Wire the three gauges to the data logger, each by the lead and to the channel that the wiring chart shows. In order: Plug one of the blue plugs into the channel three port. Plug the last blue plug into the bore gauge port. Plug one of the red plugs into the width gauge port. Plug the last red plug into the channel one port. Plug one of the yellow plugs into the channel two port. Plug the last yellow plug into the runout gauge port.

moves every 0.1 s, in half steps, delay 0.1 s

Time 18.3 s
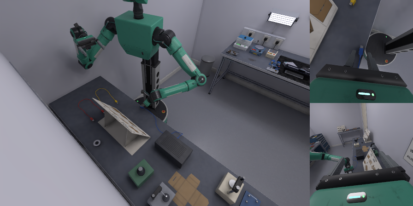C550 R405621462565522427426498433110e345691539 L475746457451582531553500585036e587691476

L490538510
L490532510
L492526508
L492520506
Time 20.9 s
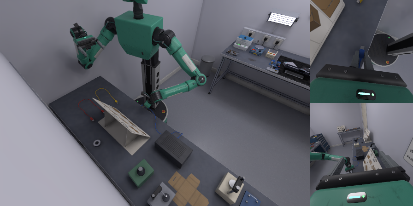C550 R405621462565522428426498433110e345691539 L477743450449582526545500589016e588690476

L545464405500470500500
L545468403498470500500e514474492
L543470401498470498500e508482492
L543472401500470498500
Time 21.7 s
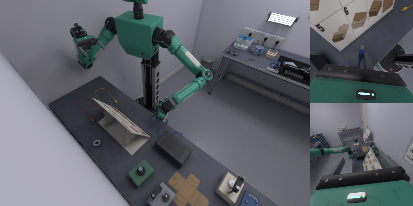C550 R405621462565522427426498433110e345691539 L496729406444583501501499600015e593678470

L519478393500468498500
L513482392500468498500
L505486392500466498500e443522458
L497488390498466500500
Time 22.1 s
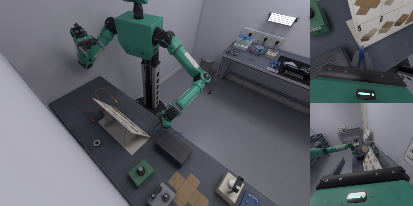C550 R405621462565522427426498433110e345691539 L502725382446583488477499597015e587679463

L491494388498466500500
L487504390498466500500
L487520396498464500500
L487538402498464500500
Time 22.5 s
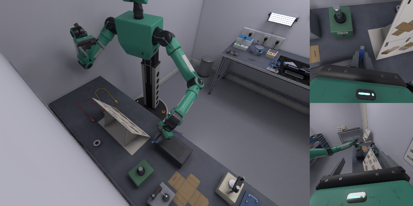C550 R405621461565522427426498433110e345690539 L501724357451583474453500588015e573683453

L486550422498472500500
L484556442498480502500
L481554461498486500500
L481542479
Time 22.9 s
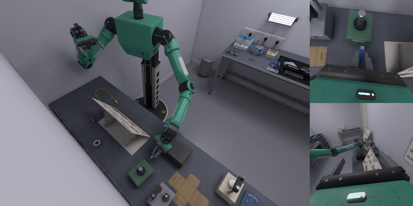C550 R405621461565522427426498433110e345690539 L500734338456582464436499576015e557685445

L486522492
L494506500498500500500
hold
hold
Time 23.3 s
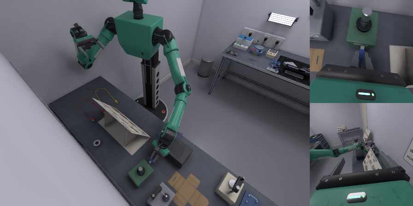C550 R405621462565522427426498433110e345690539 L497740334458582462433500575015e551686443

hold
hold
L500508502502500498500
L502518502504498494500
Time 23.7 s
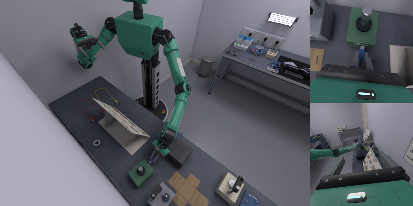C550 R405621462565522427426498433110e345690539 L497741334458582462433500575015e551686443

L502524502504498492500
L502524500504498492500
L502522500504498492500
L502520502504498492500
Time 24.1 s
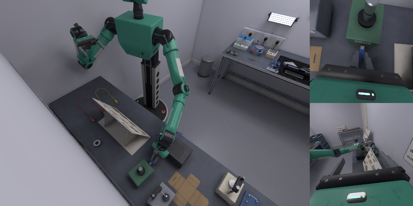C550 R405621462565522427426498433110e345690539 L498747334463586465432501574015e547686442

L502512502
hold
hold
hold
hold
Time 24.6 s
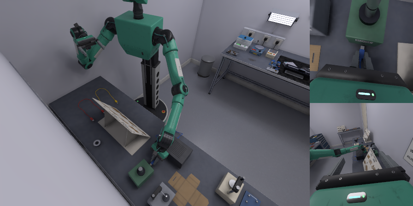C550 R405621462565522428426498433110e345690539 L498749334465587466432502573015e545685441

L496496500502502502500
L490496496
L488496494500500502500
L492498496496500504500
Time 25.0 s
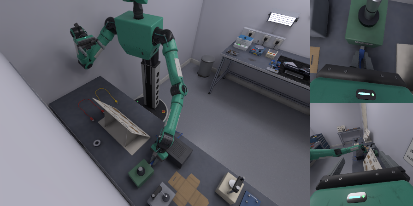C550 R405621462565522427426498433110e345690539 L497749333464587467432500574015e543684439

L492500496492500510500
L488502492490500512500
L486504492
L484502492498500502500
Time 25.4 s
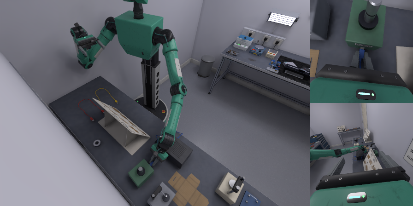C550 R406620462565522427426498433110e345690539 L496749331459583462432500574015e542685440

L484502492
L484502492
L486502492
hold
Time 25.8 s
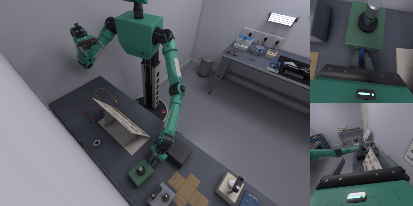C550 R406621462565522428426498433110e345691539 L495749330459583463432500574015e539685439

L490502496
hold
hold
L496502502
L502502506e504512510
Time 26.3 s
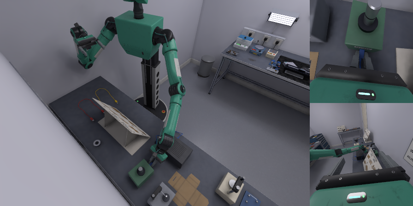C550 R405620462565522427426498433110e345691539 L495749330459583463432500574015e539684439

L504502508e500510508
L502500508500500500500
hold
hold
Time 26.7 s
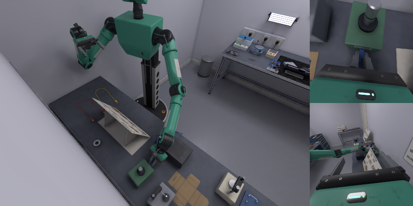C550 R405621461565522427426499433110e345690539 L495749330458582461432500573015e541686440

L500496504500500500500
hold
hold
hold
L500496504
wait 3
L502496504500500500521
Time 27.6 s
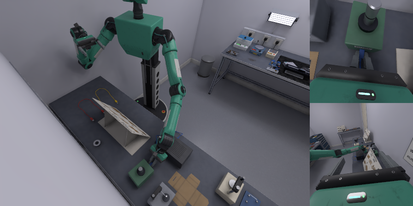C550 R405621462565522428426498433110e345690539 L495749330458582461432500573015e541686441

hold
hold
hold
hold
hold
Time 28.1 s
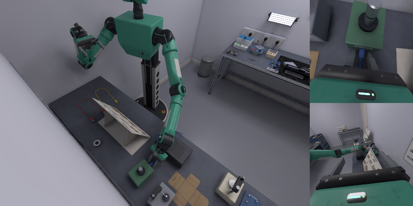C550 R405621462565522428426498433110e345690539 L495749330458582461432500573036e541686441

hold
hold
L498496504
L498496506
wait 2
L502492504
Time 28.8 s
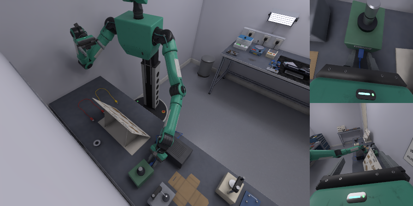C550 R405621462565522428426498433110e345690539 L495749331458582461432500573036e541687441

L512470514500500498500
L523446527
L529424541500498500500
L527408549500494502500
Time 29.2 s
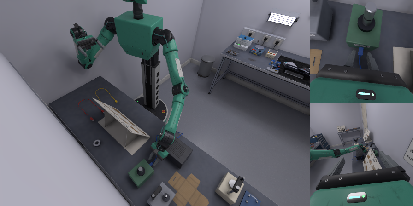C550 R405621461565522428426499433110e345690539 L497743333459583461432501573036e548687443

L518404559500492500500
L510410564500492500500e565490526
L502414572500488500500e557492528
L494420578500486500500
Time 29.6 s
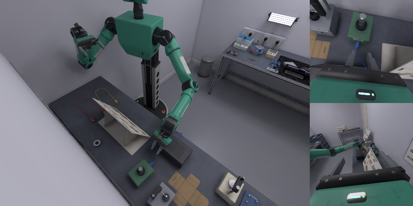C550 R405621462565522428426498433110e345691539 L500724345461582459428501569036e566685450

L484432586500484502500
L475442593500482502500
L465456595500482500500
L457464595500482500500
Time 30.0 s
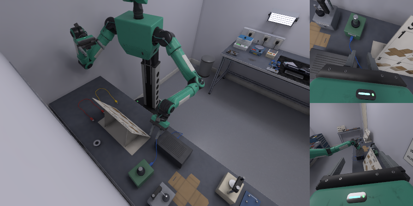C550 R405621462565522428426498433110e345691539 L497710363466582453420501560036e577683456

L449476595500480500500
L443482594500480502500
L439486594500480502500e456544505
L437490590500480500500e442550502
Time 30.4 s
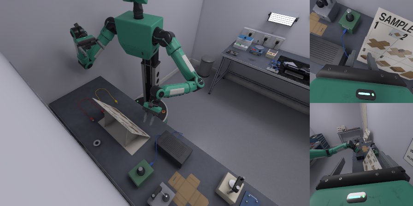C550 R405621462565522428426498433110e345691539 L486704383472581448412500548036e576686459

L435494588498480500500e430550500
L433498588498480500500e426544496
L431500586500482500500e431522480
L427500586500482500500e431498460
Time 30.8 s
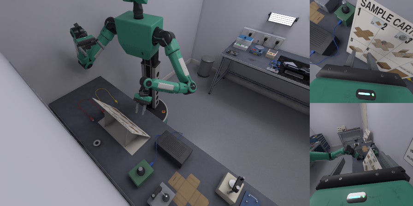C550 R405621462565522428426498433110e345691539 L471703402480580443406500534036e563697459

L428502584500480500500e425486452
L428506582500480500500e418478446
L426508582500482500500e408468441
L426508580500482500500e397468447
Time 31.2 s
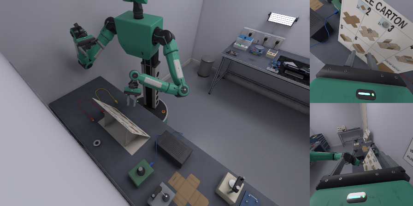C550 R405621462565522427426498433110e345690539 L455704420488579440402500520036e547695449

L432508572500482500500e395474463
L434508566500484500500e397454457
L432512566500484500500e386406437
L426514568500480500500e366382438
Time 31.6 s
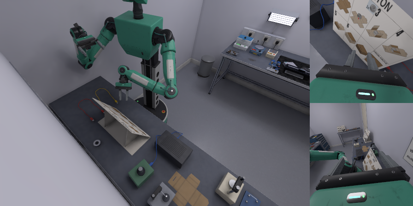C550 R405621462565522427426498433110e345690539 L440706435496579438400500506036e525687439

L422518568500478498500e353396470
L418522566500478498500e356428502
L414526562502476500500e363452526
L414532556502474500500e373464540
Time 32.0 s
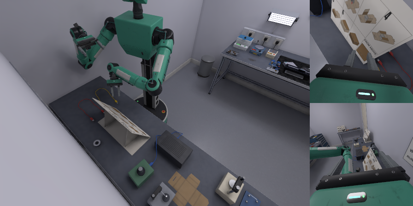C550 R405621462565522427426499433110e345690539 L423711448507577437401501490036e494666431

L413538545502474500500e379460549
L411546531500474500500e388462557
L411552517500472500500e396468565
L416558508500472502500e412496573
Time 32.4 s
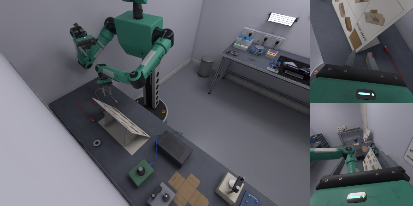C550 R405621462565522427426499433110e345690539 L403720456520577439405501470036e467658442

L428562496502476502500
L444566488502480502500
L466562483500486502500
L487554482500492502500
